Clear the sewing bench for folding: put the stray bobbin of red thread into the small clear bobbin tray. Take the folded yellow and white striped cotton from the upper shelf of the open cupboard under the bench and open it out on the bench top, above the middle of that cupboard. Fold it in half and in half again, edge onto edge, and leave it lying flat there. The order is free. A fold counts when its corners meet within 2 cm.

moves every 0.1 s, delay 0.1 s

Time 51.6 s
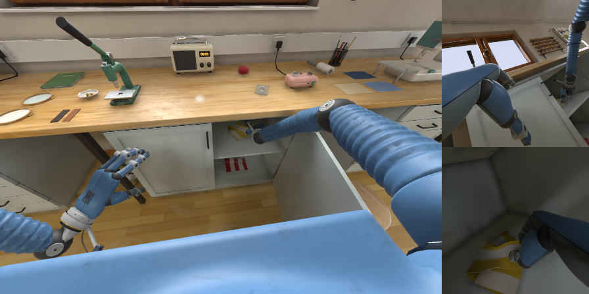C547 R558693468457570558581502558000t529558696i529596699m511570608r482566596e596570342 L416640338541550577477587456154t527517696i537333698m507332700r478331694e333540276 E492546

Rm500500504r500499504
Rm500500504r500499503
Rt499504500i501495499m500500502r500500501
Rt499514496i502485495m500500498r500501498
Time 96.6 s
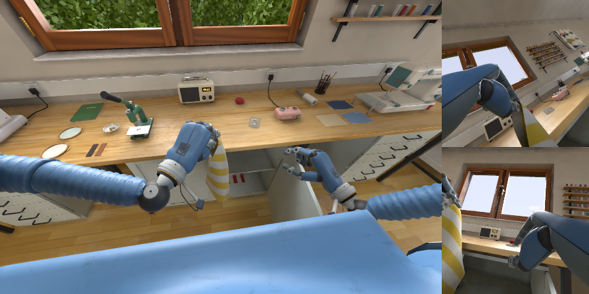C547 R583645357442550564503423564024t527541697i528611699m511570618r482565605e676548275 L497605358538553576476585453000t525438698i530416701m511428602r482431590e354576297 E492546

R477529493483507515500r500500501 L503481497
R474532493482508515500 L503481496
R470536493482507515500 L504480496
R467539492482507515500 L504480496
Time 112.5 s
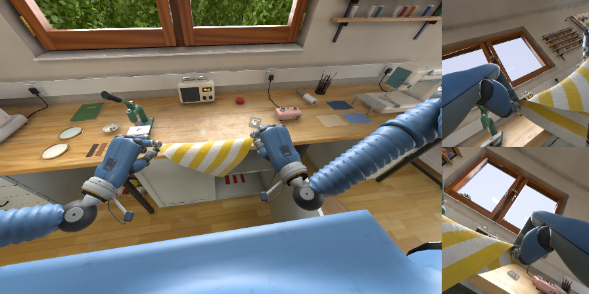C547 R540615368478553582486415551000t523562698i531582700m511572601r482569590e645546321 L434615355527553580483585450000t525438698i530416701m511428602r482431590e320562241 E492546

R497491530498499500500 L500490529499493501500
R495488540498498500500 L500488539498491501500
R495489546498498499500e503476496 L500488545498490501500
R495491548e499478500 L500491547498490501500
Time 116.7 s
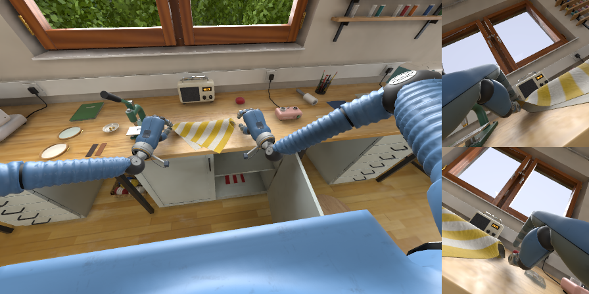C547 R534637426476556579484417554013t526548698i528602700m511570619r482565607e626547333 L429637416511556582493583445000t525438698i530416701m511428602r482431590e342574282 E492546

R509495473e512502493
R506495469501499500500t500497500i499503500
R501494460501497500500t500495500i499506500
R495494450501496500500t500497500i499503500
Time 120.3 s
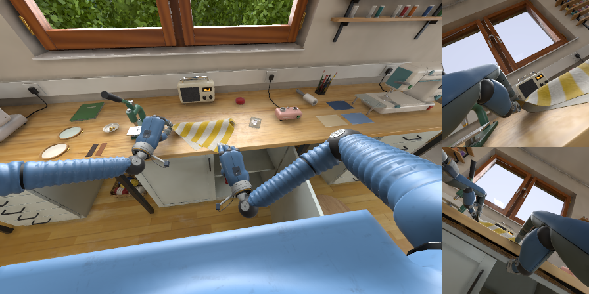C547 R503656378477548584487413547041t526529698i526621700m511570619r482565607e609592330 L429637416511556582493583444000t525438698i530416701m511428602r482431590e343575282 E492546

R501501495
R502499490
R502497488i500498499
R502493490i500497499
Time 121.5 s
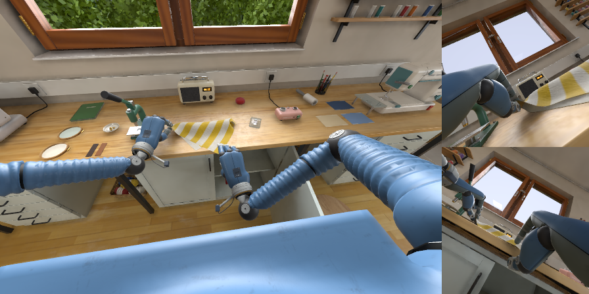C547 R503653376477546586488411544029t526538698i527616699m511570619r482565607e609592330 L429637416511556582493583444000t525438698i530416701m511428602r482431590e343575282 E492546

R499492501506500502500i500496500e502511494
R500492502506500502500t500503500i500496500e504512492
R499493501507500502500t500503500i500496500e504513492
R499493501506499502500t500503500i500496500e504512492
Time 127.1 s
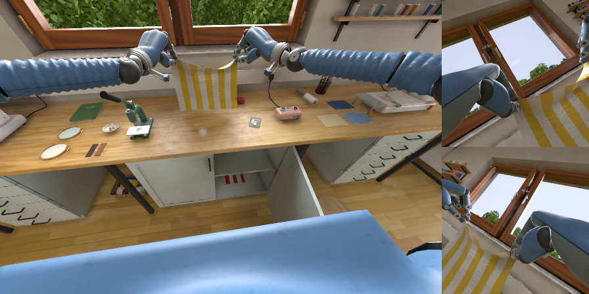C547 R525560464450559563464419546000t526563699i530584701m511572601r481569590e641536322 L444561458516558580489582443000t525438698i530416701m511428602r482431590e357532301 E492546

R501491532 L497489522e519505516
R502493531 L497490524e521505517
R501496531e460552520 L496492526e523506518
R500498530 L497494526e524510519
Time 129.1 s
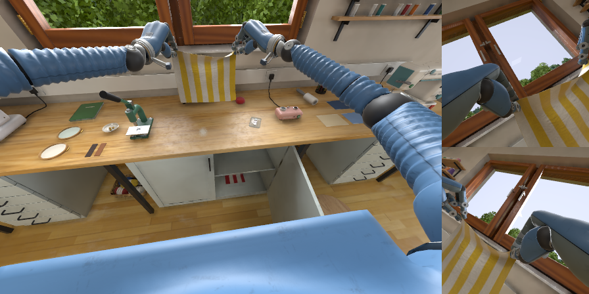C547 R525557484449557565465418545000t526563699i530584701m511572601r481569590e623562332 L442556474515558580489582443000t525438698i530416701m511428602r482431590e367531309 E492546

L499498498
hold
hold
hold
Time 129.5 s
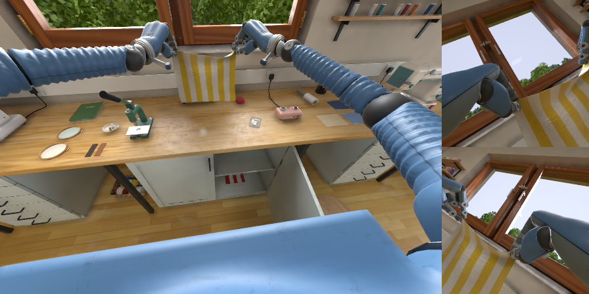C547 R525557484449557565465418545000t526563699i530584701m511572601r481569590e623562332 L442557474515558580489582443000t525438698i530416701m511428602r482431590e367531309 E492546

hold
hold
hold
hold
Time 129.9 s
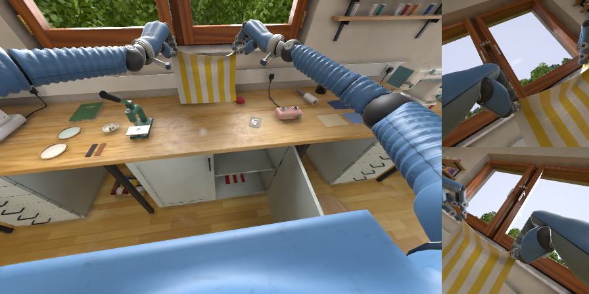C547 R525557484449557565465418545000t526563699i530584701m511572601r481569590e623562332 L442556474515558580489582443000t525438698i530416701m511428602r482431590e367531309 E492546

hold
hold
hold
hold
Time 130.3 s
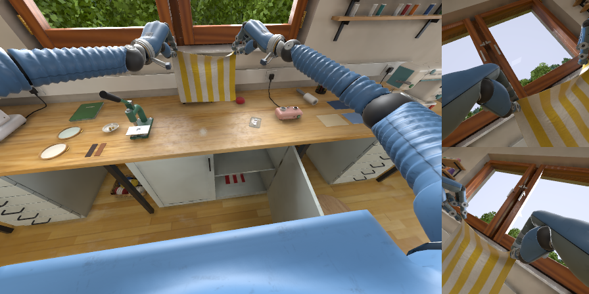C547 R525557484449557565465418545000t526563699i530584701m511572601r481569590e623562332 L442557474515558580489582443000t525438698i530416701m511428602r482431590e367531309 E492546

hold
hold
hold
hold
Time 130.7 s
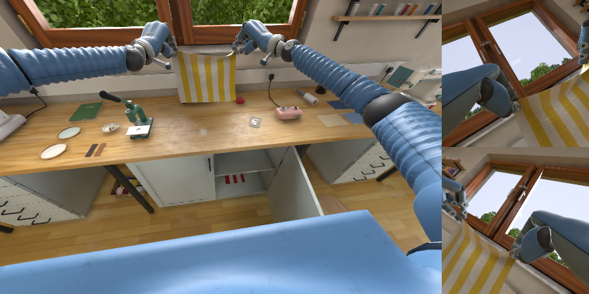C547 R525557484449557565465418545000t526563699i530584701m511572601r481569590e623562332 L442557474515558580489582443000t525438698i530416701m511428602r482431590e367531309 E492546

hold
hold
hold
hold
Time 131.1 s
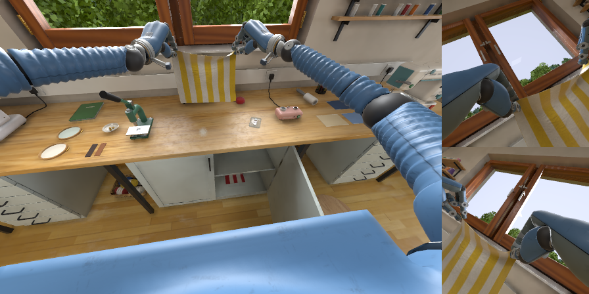C547 R525557484449557565465418545000t526563699i530584701m511572601r481569590e623562332 L442557474515558580489582443000t525438698i530416701m511428602r482431590e367531309 E492546

hold
hold
hold
hold
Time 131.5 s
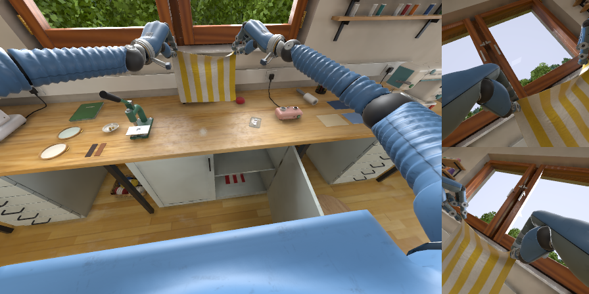C547 R525557484449557565465418545000t526563699i530584701m511572601r481569590e623562332 L442557474515558580489582443000t525438698i530416701m511428602r482431590e367531309 E492546

hold
hold
hold
hold
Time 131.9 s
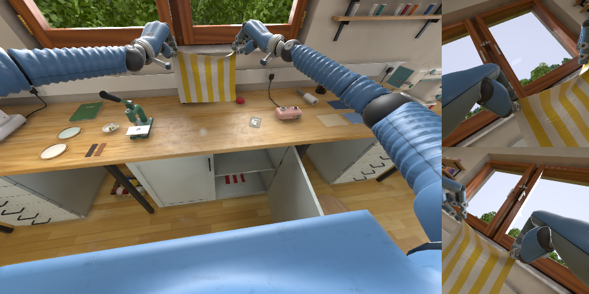C547 R525557484449557565465418545000t526563699i530584701m511572601r481569590e623562332 L442557474515558580489582443000t525438698i530416701m511428602r482431590e367531309 E492546

hold
hold
hold
hold
hold
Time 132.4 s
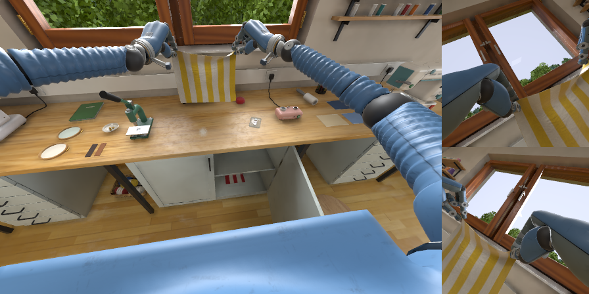C547 R525557484449557565465418545000t526563699i530584701m511572601r481569590e623562332 L442557474515558580489582443000t525438698i530416701m511428602r482431590e367531309 E492546

hold
hold
hold
hold
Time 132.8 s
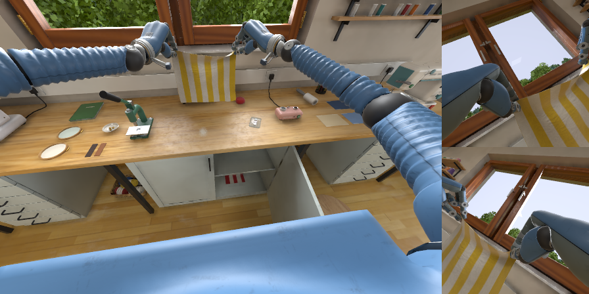C547 R525557484449557565465418545000t526563699i530584701m511572601r481569590e623562332 L442557474515558580489582443000t525438698i530416701m511428602r482431590e367531309 E492546

R499502496500502500500 L499502495
R499507493500504500500 L498507492e501516503
R499510488500504500500 L498511488e497519500
R498510484500504500500 L499513485e497519501
R499511481500503499500 L499512483e495516498
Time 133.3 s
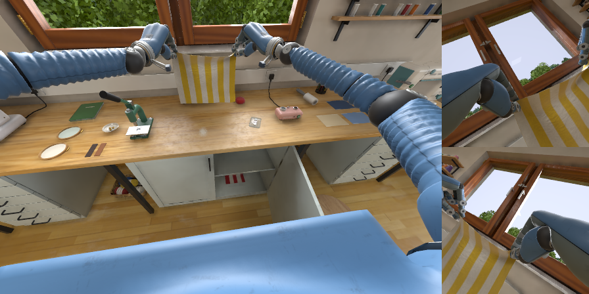C547 R525559483451557566467418546000t526563699i530584701m511572601r481569590e626558331 L442559472515558580489582443000t525438698i530416701m511428602r482431590e366533308 E492546

R501513480500503499500 L500513481e495514498
R504518473 L502518475
R505523465 L503522468
R506527458 L504526462
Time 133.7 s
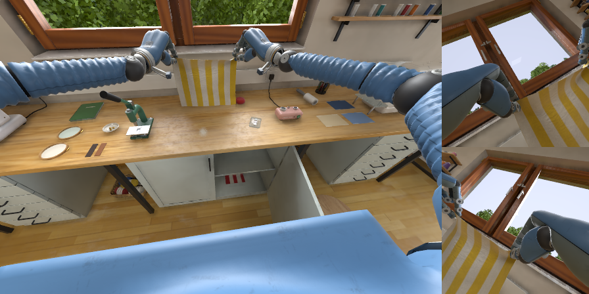C547 R526564478453556569469417546000t526563699i530584701m511572601r481569590e633545328 L442564467515557581489582444000t525438698i530416701m511428602r482431590e362537306 E492546

R504528455 L505528459
R504531453498499499500i506466485 L505531457
R503534453 L506534457e485523488
R503539452 L506540455
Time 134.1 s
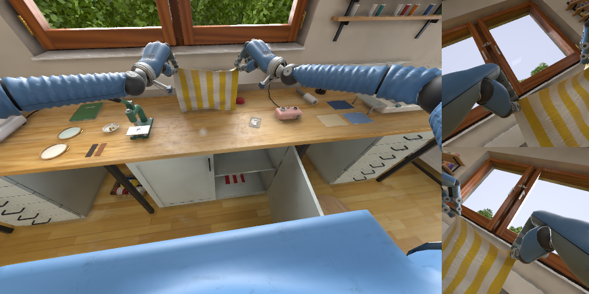C547 R529573465454556569469417547000t526563698i530584701m511572601r481569590e641542323 L443572455515557581490582444000t525438698i530416701m511428602r482431590e355541301 E492546

R503543451499499499500 L506544453
R504546450 L506546452
R503548450 L506548452e489530487
R504548450 L507549452e491531488
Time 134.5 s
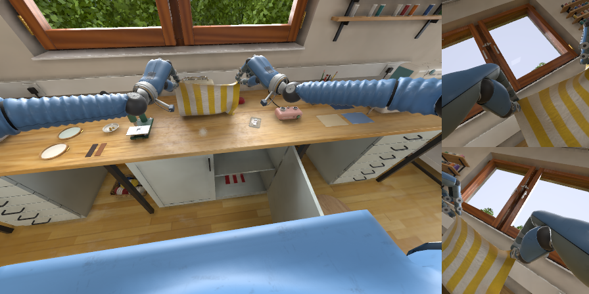C547 R530587451455557569469417547000t526564698i532584701m511572601r481569590e648545317 L445586441515557581490582444000t525438698i530416701m511428602r482431590e350548296 E492546

R504549451 L507550452e492531488
R504549451 L507550452e494532488
R504549451 L506550452
R504548450 L506550451
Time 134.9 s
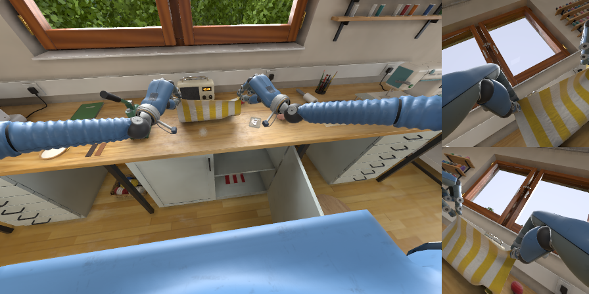C547 R532602436455557569469418547000t526564698i532584701m511572601r481569590e654551311 L447601426515557581489582444000t525438698i530416701m511428602r482431590e346558292 E492546

R504549450e509524487 L506550451
R504549450e507525488 L507550451
R504549451e506526488 L507550452
R504547451 L507548451
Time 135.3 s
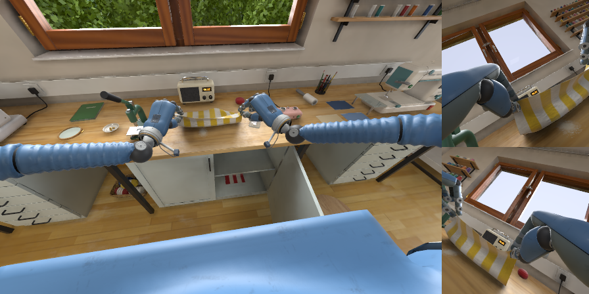C547 R534618420455557569469418547000t526564698i532584701m511572601r481569590e657558306 L449617411515557581490582444000t525438698i530416701m511428602r482431590e344567288 E492546

R504544451 L506545452
R503537456 L506538456e500525489
R503528462 L505529462
R502521467 L504523467
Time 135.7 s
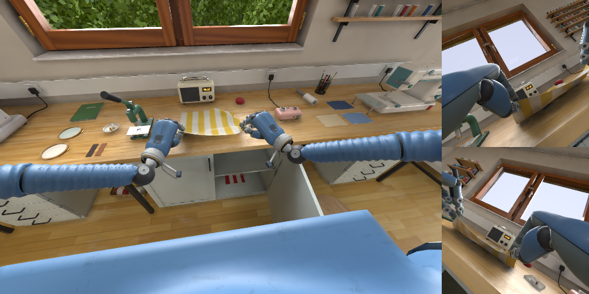C547 R535633406455557569469418547000t526564698i532584701m511572601r481569590e660565302 L451631396515557581489582444000t525438698i530416701m511428602r482431590e343576284 E492546

R502518469 L504518470
R501513473 L503514474
R501510478 L503510479
L502506486
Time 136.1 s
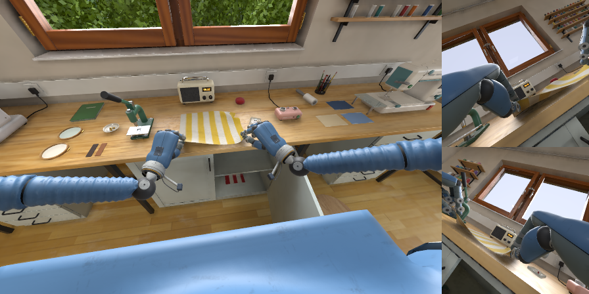C547 R537639396455557569469418547000t526564698i532584701m511572601r481569590e661567300 L452638387515557581489582444000t525438698i530416701m511428602r482431590e343581281 E492546

R500502492
L500500497
hold
L499499499
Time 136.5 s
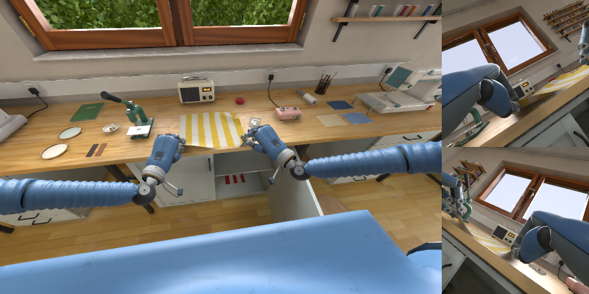C547 R537641393454557568468418547000t526564698i532584701m511572601r481569590e662568299 L452640383515557580489582444000t525438698i530416701m511428602r482431590e343582281 E492546

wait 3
R498498499 L499499500
L499500500
hold
hold
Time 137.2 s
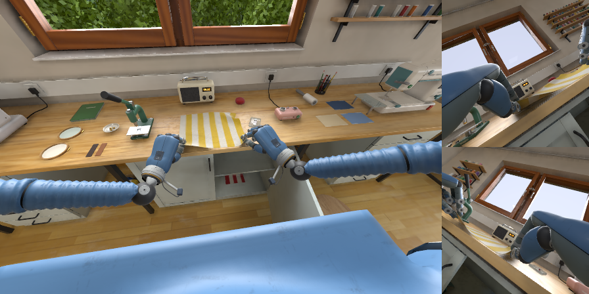C547 R536641393454557568468418547000t526564698i532584701m511572601r481569590e662568299 L452640384515558580489582443000t525438698i530416701m511428602r482431590e343582281 E492546

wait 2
R500499496
R500499493 L500499498
R501500487
R501500484 L500499497
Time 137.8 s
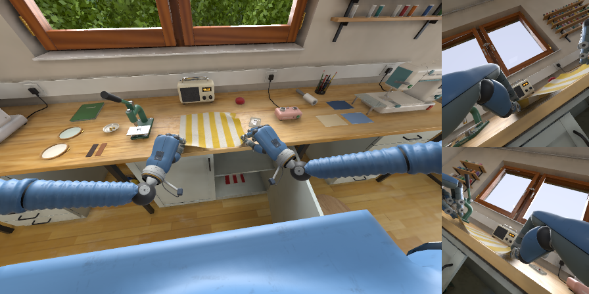C547 R536641392454557568468418547000t526564698i532584701m511572601r481569590e662568299 L452640384515558580489582443000t525438698i530416701m511428602r482431590e343582281 E492546

R501500484 L500500497
R501500487
R500500491
hold
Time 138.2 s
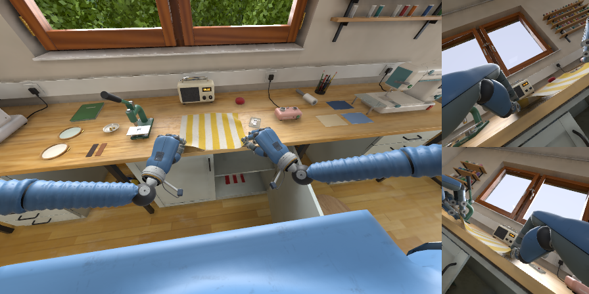C547 R537641388454557568468418547000t526564698i532584701m511572601r481569590e663568297 L452641383515558580489582443000t525438698i530416701m511428602r482431590e343582281 E492546

hold
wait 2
Rt504529488i504470487m500500501r501499501 Lt505471489i506531487m500500501r500501501
Rt502512494i500489495m500498508r501497507 Lt503487495i502512495m500501507r500503507
Rt501492499i498509499m500498514r500500510 Lt502506499i499491499m500503512r500504511
